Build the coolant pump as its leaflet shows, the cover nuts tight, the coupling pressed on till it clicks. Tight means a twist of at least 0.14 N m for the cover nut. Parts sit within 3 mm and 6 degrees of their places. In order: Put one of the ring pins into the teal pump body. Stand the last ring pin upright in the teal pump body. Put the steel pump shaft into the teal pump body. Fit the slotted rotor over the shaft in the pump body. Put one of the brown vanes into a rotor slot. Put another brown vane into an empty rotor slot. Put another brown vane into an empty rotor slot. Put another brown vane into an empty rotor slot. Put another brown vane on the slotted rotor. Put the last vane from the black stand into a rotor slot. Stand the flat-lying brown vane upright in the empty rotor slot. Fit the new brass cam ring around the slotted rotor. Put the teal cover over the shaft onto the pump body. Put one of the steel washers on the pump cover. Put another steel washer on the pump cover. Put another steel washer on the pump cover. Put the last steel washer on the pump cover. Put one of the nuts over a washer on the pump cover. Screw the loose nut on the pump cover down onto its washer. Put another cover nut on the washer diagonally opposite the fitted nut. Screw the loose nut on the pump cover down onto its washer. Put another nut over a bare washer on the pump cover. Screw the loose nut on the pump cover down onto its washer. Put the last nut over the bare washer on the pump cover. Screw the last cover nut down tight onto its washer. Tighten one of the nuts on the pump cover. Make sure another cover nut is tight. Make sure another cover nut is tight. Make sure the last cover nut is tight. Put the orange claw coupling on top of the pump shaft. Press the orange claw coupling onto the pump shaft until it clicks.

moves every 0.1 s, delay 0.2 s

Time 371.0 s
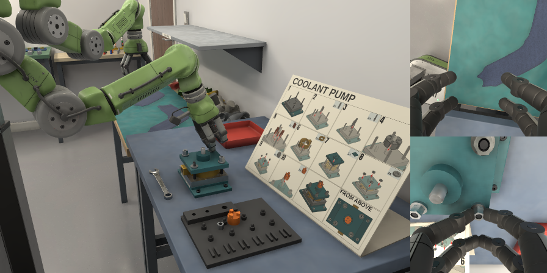C523 R507599477534593515460500592006t518489646i518512646m482505643r482495643e422558427 L431579610500600500586500551055t519535646i518464646m482465647r482535646e402539542

R500499499500509500500
R500499499500511500500
R500499498500511500500
hold
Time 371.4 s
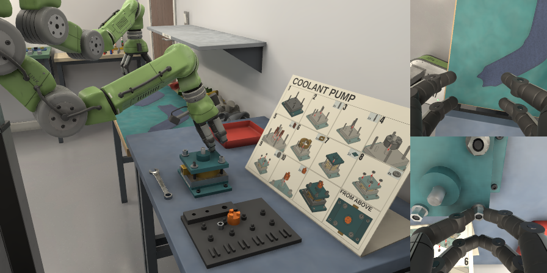C523 R507599477535593512467500595006t518489646i518512646m482505643r482495643e422558427 L431579610500600500586500551055t519535646i518464646m482465647r482535646e402539542

hold
hold
R500499499500504499500
R500499499500507499500
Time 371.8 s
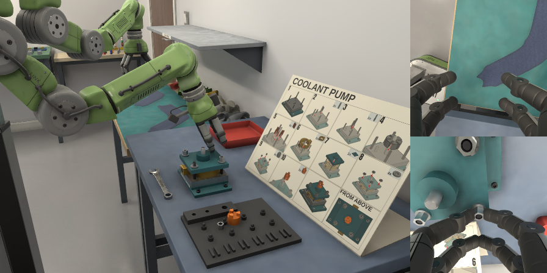C523 R507599477536593509475500597006t518489646i518512646m482505643r482495643e422557428 L431579610500600500586500551055t519535646i518464646m482465647r482535646e402539542

R500499499500508500500
R500499499500508500500
hold
Rt501529482i499460475
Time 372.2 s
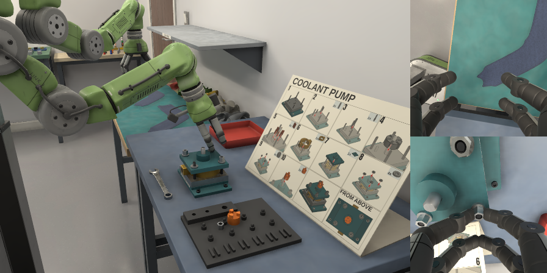C523 R507599476537593506483500599007t518489646i518512646m482505643r482495643e423557429 L431579610500600500586500551055t519535646i518464646m482465647r482535646e402539542

hold
hold
R500499499501504500500
R500499499501507500500
hold
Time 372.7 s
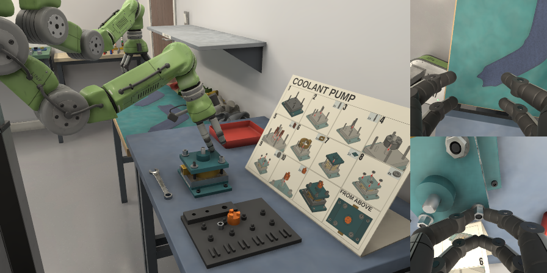C523 R507599476537593505486500599007t518489646i518512646m482505643r482495643e423557429 L431579610500600500586500551055t519535646i518464646m482465647r482535646e402539542

hold
R500499499500501500500
hold
Rt501523487i499469483m500474484r500525484
R500500499t500508497i500488496m500491496r500509496
Rt500499500i500500501m500501500r500499500
